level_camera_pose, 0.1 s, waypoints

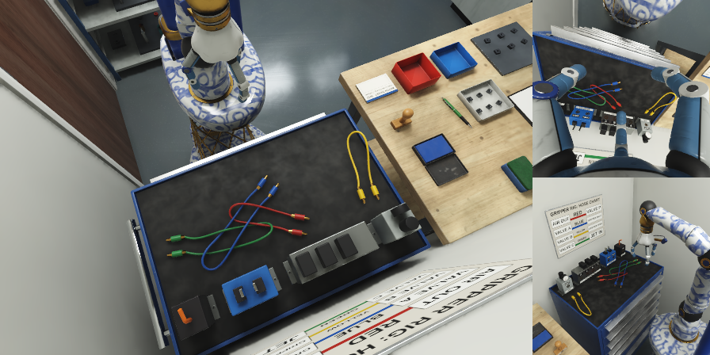R -91 504 410, 0 100 0, 99 0 17, 99, tips 0 -62 147, 48 28 147, -48 28 147. Base. Camera 786, -1 94 35, 100 1 0
R477626352500600500599500517099t500500500i500500500m500500500 B500500500

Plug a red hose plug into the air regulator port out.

R487633351500600500600500504074t500511500i487492496m513492496
